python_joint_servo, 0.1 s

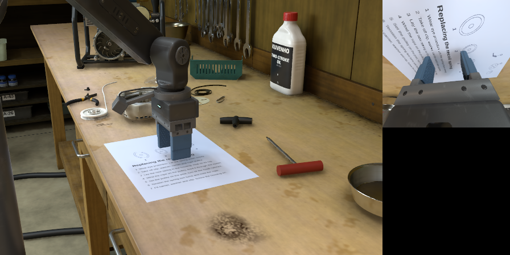R joints 18 34 96 0 49 23, 427 -191 28, 0 0 -100, 66 75 0, 57. Camera -323 -558 379, 86 38 -35, 40 -92 -1
arm.servo_j([0.316, 0.600, 1.680, 0.000, 0.863, 0.410])
arm.gripper.move(0.057)

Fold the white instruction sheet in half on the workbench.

arm.servo_j([0.315, 0.615, 1.676, 0.000, 0.851, 0.410])
